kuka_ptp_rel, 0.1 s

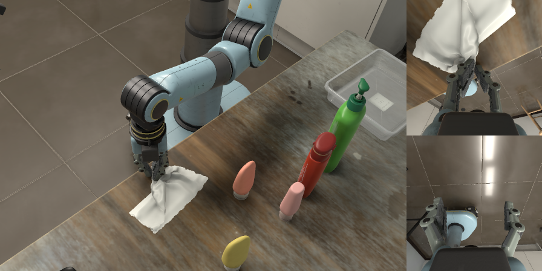R joints 53 0 32 0 -83 0, 628 -241 718, 0 0 -100, 0 -100 0, 104. L joints 34 16 74 13 -107 50, 531 367 769, -4 1 -100, 81 -59 -4, 2. Torso joints 410. Camera 877 803 1576, -48 -42 -77, -72 69 7

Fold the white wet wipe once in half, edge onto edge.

R: PTP_REL {A1 -0.03, A2 0.00, A3 0.06, A4 0.00, A5 -0.03, A6 0.00}
L: PTP_REL {A1 -0.18, A2 0.26, A3 0.65, A4 0.33, A5 -0.24, A6 -0.59}
L: GRIP(3.6)
